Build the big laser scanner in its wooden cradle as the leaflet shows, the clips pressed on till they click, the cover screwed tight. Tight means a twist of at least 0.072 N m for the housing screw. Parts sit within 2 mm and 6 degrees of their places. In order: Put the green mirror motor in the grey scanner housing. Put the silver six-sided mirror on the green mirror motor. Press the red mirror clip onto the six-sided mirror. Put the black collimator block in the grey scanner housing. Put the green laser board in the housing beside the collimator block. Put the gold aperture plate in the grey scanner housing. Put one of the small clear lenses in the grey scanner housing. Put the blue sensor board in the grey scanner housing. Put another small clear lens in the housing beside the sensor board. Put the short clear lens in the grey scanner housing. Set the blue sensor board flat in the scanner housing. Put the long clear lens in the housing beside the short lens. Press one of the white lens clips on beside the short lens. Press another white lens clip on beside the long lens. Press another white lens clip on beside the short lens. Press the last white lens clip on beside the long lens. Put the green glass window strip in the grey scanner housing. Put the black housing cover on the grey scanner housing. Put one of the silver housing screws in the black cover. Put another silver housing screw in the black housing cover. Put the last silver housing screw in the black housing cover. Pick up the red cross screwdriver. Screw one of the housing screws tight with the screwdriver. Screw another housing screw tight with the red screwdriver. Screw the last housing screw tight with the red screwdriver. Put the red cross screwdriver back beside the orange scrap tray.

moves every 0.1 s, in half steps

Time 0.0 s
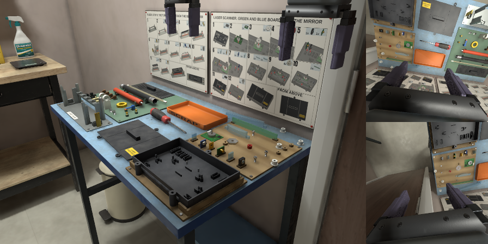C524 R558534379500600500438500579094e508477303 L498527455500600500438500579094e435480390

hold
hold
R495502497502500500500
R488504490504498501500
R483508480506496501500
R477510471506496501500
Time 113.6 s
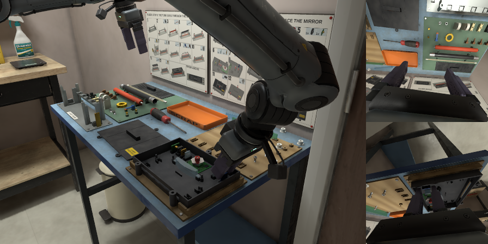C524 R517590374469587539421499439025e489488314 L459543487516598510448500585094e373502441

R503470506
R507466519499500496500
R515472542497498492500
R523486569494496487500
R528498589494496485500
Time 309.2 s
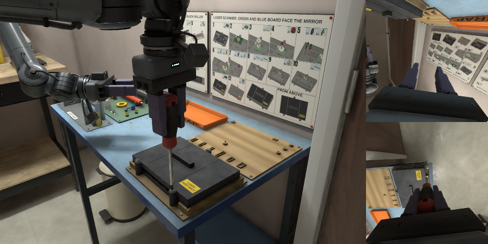C524 R491555357500600501423501437032e418491302 L466558430599500488512500599044e362495462

R496506499498600502500
R494506499498600500500
R492506501498602500500
R493506497500598502500
R494506499500600502500
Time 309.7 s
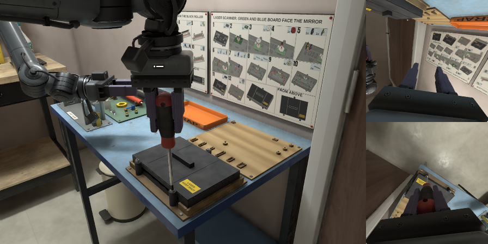C524 R490555356501600501403500525032e424491295 L466558430599500488512500599044e362494461

R494506503498602502500
R494506503498600502500
R494506501500600502500
R494506503500594502500
R494506501500558502500
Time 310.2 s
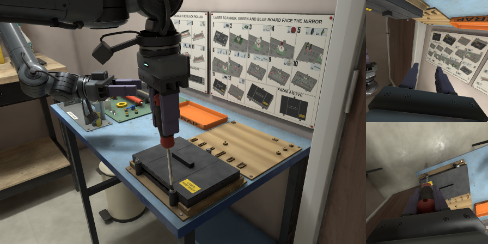C524 R489555357501600500457500590032e432492291 L466558430599500488512500599044e362494461

hold
R494506501500506502500
R496506501
hold
R494506501500504502500
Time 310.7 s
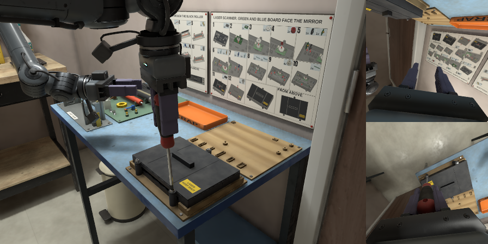C524 R489556357501600500462500592032e433492291 L466558430599500488512500599044e362494461

R494506501500524502500
R494506503500546502500
R496506503501558504500
R498506502501562504500
R495506505500562502500
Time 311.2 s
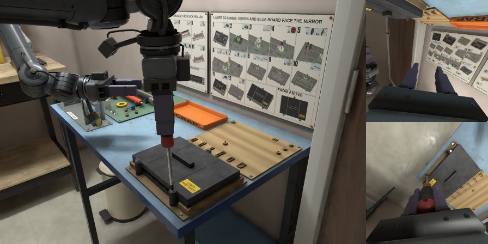C524 R489556358501600500513500599032e438493290 L466558430599500488512500599044e362494461

R497506505500560502500
R497506505500560502500
R497506505500562502500
R496506503502560502500
R496506503502560502500e508508511
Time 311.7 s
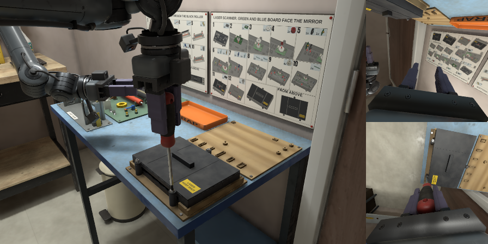C524 R489556358501600500563500577032e445494290 L466558430599500488512500599044e362495461

R498506502502562502500
R499506506500562502500
R499506504500562502500e499504508
R500506502502560502500
R496506503502546500500
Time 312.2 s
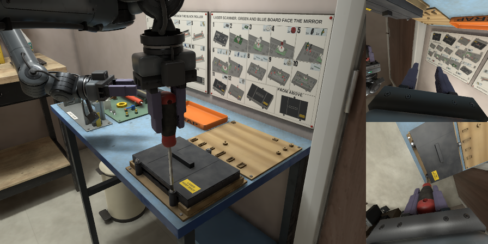C524 R490556358500600499592500539032e448495290 L466558430599500488512500599044e362495462

R496506503502530500500e485502508
R496506503502524500500e474502512
R496506503502524500500
R498506502502524502500e478502512
R498506502502524502500
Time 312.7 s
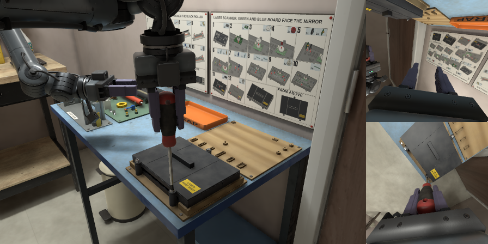C524 R490556358500600500598500520032e448495290 L466558430599500488512500599044e362495462

R496506503502524500500
R498500500500494500500
hold
hold
hold
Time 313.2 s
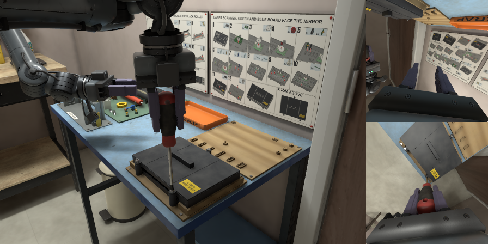C524 R490556358500600500598500521032e448495290 L466558430599500488512500599044e362495462

hold
R500500500500520500500
R500500500500540500500e505502503
R504500499500546502500e499502504
R504500499500548502500
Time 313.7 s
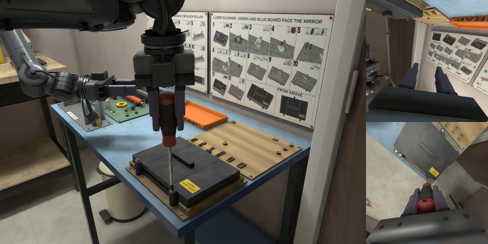C524 R490556358499600500600500494032e448495290 L466558430599500488512500599044e362495462

R502500500500550500500e496500501
R500500500500550498500
R500500500500550498500
R502500500500548500500e500500502
R502500500500530500500
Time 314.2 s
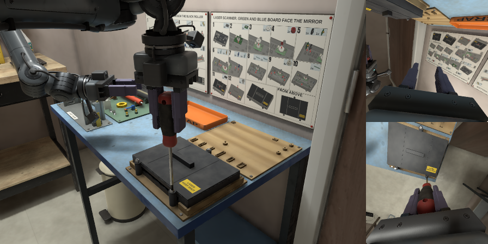C524 R491556358500600499589500455032e449495290 L466558430599500488512500599044e362495462

R502500500500514500500
hold
hold
R502498500500496500500
R498498500500490498500
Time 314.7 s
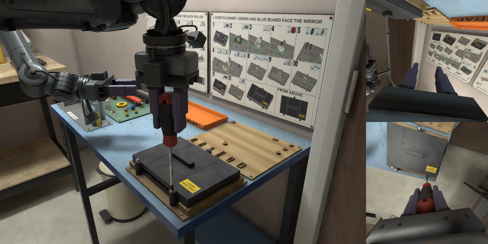C524 R491556358499600499589500455032e448495291 L466558430599500488512500599044e362495462

R498496500500490498500
R500492500500492500500
R500492500
R500490500500492500500
R499488506500468502500
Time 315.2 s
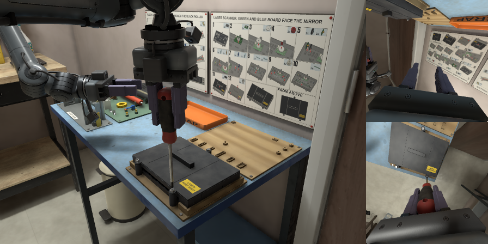C524 R490553359500600499595500469032e451494288 L466558430599500488512500599044e362495462

R494486511500442502500
R490484512502422500500
R486482512502408500500
R488488516500404502500
R489494518500404500500
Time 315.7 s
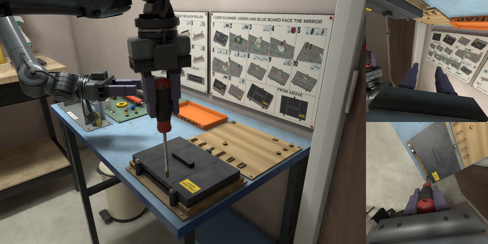C524 R488550362500600499590501543032e452493286 L466558430599500488512500599044e362495462

R488498516502406500500
R486500512502406500500
R486500516500404500500
R488500516500404500500
R490500516500404500500
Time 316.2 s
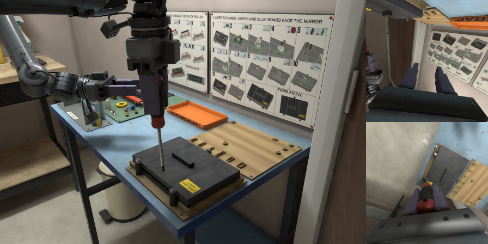C524 R484550366500600500522500598032e448493287 L466558430599500488512500599044e362495462

R488500516500406502500
R488498516500404500500
R488498516500404500500
R488500514500404500500
R490500514502404502500
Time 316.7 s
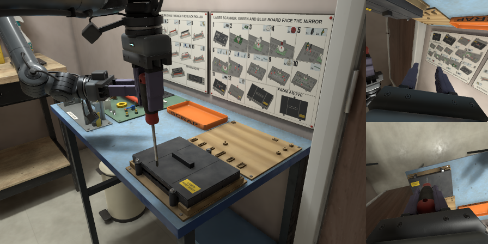C524 R481550371500600500435500576032e445494289 L466558430599500488512500599044e362495462

R486500514502406500500
R486500516500406500500
R492500515500404500500
R488500516500404500500
R484500517500404500500
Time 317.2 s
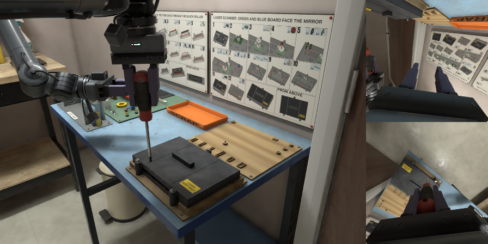C524 R477550375500600500400500495032e440495292 L466558430599500488512500599044e362495462

R488498516500406500500
R488498514502404500500
R488500514502404500500
R488500516500404500500
R489498518500404500500
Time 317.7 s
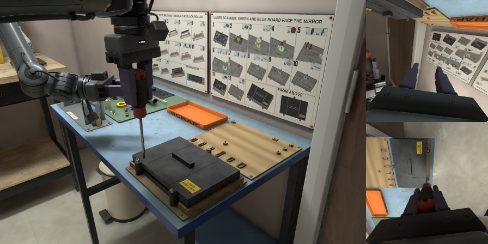C524 R474550379500600500443500418032e437496297 L466558430599500488512500599044e362495462

R488500516500406500500
R488502514500406500500
R488506516500404500500
R486508516500404500500
R490510516500408502500
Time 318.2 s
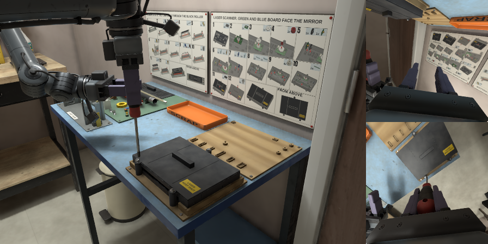C524 R471551383500600500530500405032e435498302 L466558430599500488512500599044e362495462

R492510511502414502500
R489508510502434500500
R495506507500456500500
R499502504500478500500
R498500500500494500500
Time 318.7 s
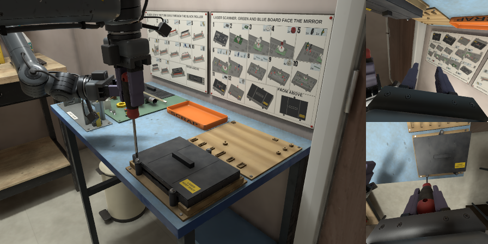C524 R469553386499600500569501427032e434499306 L466558430599500488512500599044e362495462

hold
hold
R500508500
R500516500500508500500
R502512498500548500500
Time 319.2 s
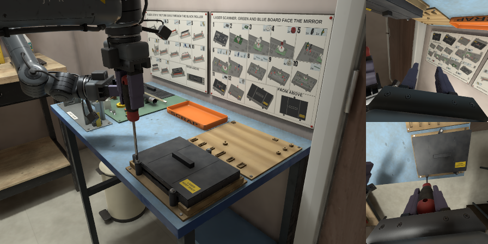C524 R470554385499600500564501423032e436499305 L466558430599500488512500599044e362494462

R501506496500590500500
R501506494500608500500
R501508496498614500500
R497508494498616498500e542500469
R497508494498614498500e546498469
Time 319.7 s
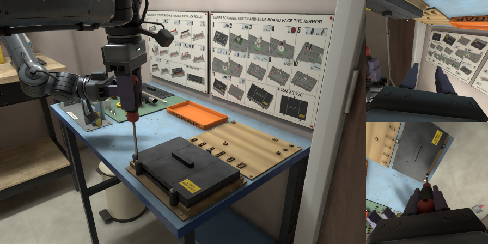C524 R469554385500600500467500406032e441498300 L466558430599500488512500599044e362495462

R499508494498614500500
R495506495498614500500
R493506495498614498500
R493506495498614500500
R495506497498614502500
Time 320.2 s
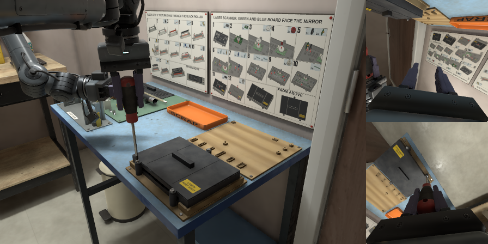C524 R469555384500600501401500484032e450498295 L466558430599500488512500599044e362495462

R492506501496612501500
R492506501496614501500
R494506499498614502500
R493506497500614502500
R494506503498614502500
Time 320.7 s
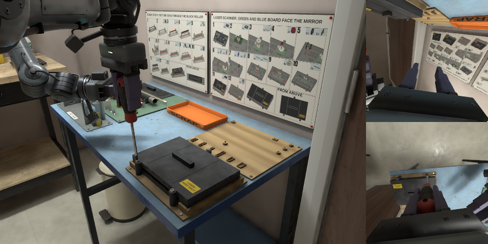C524 R468555384500600501438499579032e458498295 L466558430599500488512500599044e362495462

R494506503498614502500
R496506503498614502500
R496506501500614502500
R499506504498614502500
R499506504498614502500
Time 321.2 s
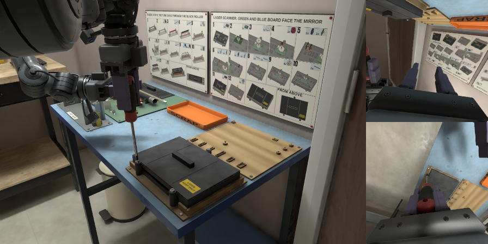C524 R468555386500600500540500592032e467499299 L466558430599500488512500599044e362495462

R500504502500606502500
R496498501500566500500e522500513
R496492501500516500500
R498492500500458502500
R498496498500412502500
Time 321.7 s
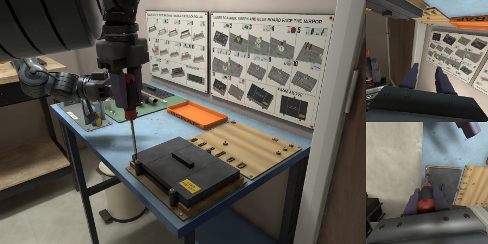C524 R468554386499600500554501584032e470499301 L466558430599500488512500599044e362494462

R495498497500392500500
R497498496502388500500
R499500496502388500500
R499500496500388500500
R501500496500388500500e476498490
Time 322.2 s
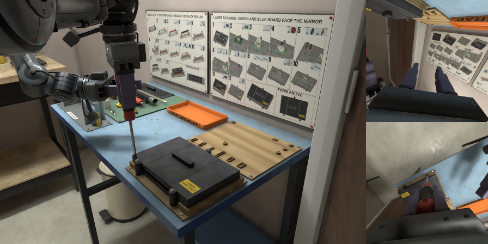C524 R467554385500600500452500588032e463498297 L466558430599500488512500599044e362494462

R502500498500388500500
R503498495502388500500
R503498495502386500500
R504500497500388500500
R506500499500388500500
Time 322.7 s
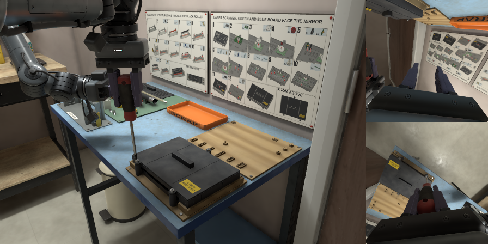C524 R468553384500600500400500500032e454498295 L466558430599500488512500599044e362495462

R506500501500388500500
R504500501500388500500
R505500503500388500500
R503500504500388500500
R502500502502388500500
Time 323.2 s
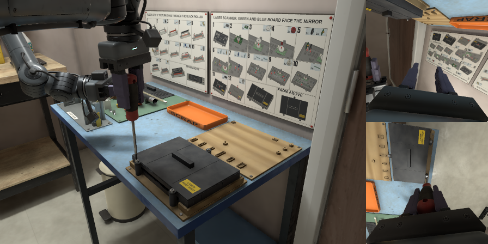C524 R469554384500600500453499412032e445498297 L466558430599500488512500599044e362495462

R502500502502388500500
R501500504500388500500
R503500506500390500500e483504519
R501498506500390500500
R498498502502396500500
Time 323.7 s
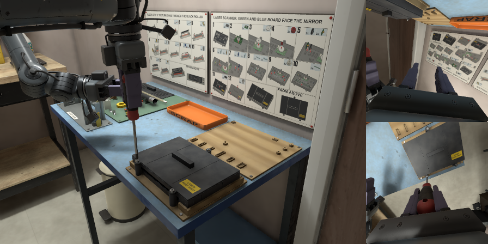C524 R470553385500600500553500415032e439499302 L466558430599500488512500599044e362495462

R498500500502434500500
R498500500500478500500
hold
hold
R500508502
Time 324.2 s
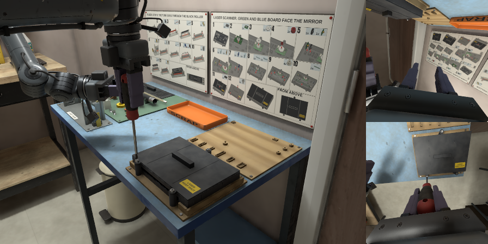C524 R469554385500600500568500427032e437499303 L466558430599500488512500599044e362495462

R500514502500508500500
R502510500500546500500
R502506498500590500500
R501506496500610500500
R501506494500614500500
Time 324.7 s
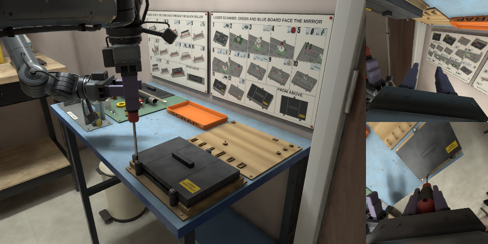C524 R470555385499600500509500400032e441499301 L466558430599500488512500599044e362495462

R499506494500614500500
R495506495500614498500
R495506497498614498500
R495506497498614500500
R493506495500614500500
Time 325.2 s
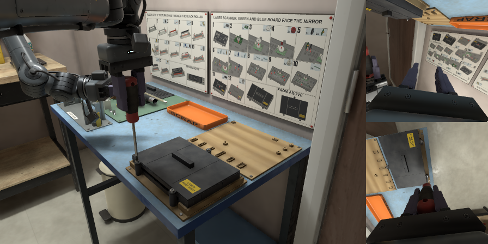C524 R469555384500600500417500444032e448498296 L466558430599500488512500599044e362495462

R493506497500614500500
R496506499498614502500
R494506501498614502500e531502503
R492506499500614500500
R494506501500614502500
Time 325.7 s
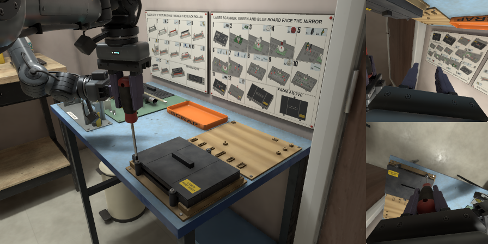C524 R468555384500600500412500547032e457498295 L466558430599500488512500599044e362494462

R492506503498614500500
R495506505498614502500
R496508503500614502500
R495508505500614500500
R495508505500614500500
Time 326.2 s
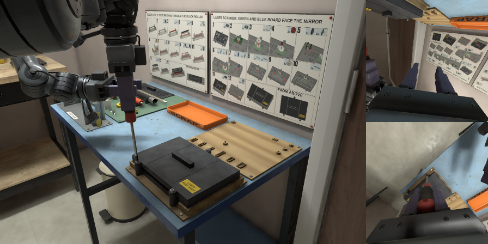C524 R468555385500600499498501600032e467499300 L466558430599500488512500599044e362494461

R496508503502614500500
R498508502502614500500
R500506502502606502500
R501500504500568502500
R496494503500518500500
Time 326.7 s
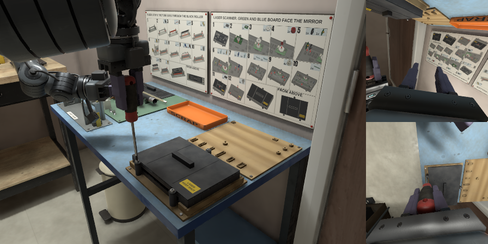C524 R468555386500600499572501570032e473499304 L466558430599500488512500599044e362495462

R494492499502458500500
R495494497502410502500e479500483
R495498497500390502500
R500500498500388500500
R501500494502390500500
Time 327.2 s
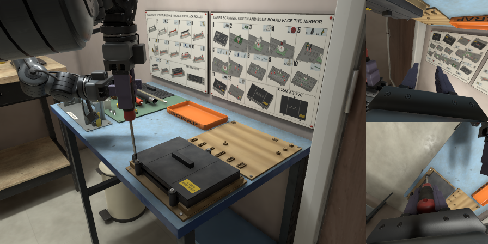C524 R467554385500600500493500600032e469499300 L466558430599500488512500599044e362495462

R499500494502388500500
R501500496500388500500
R504500497500388500500
R504498497500388500500
R503500495502388500500
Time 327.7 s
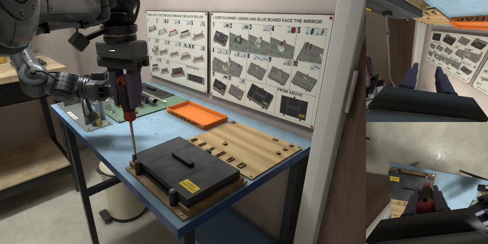C524 R468554384499600500409500541032e460498296 L466558430599500488512500599044e362495462

R506500497502388500500
R504500499500388500500
R506498501500388500500
R506500501500388500500e478500501
R502500502500388500500
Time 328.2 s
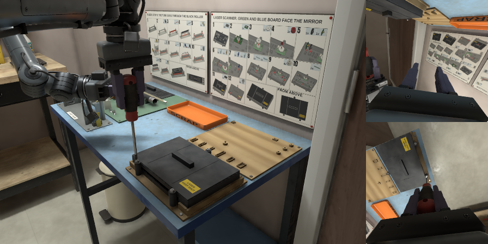C524 R469554384499600500420499440032e451498296 L466558430599500488512500599044e362495462

R504500501502388500500
R502500502502388500500
R501500504500388500500
R503500508500388500500
R501498504502388500500
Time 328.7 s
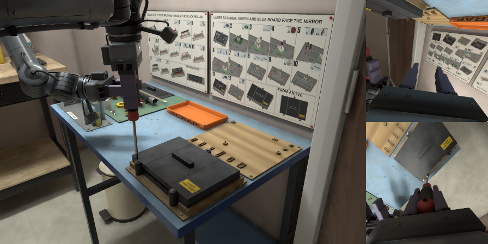C524 R470554385499600500525500403032e442499300 L466558430599500488512500599044e362495462

R498500502502388500500
R499500504500396500500
R499500504500436500500
R500500502500478500500
hold
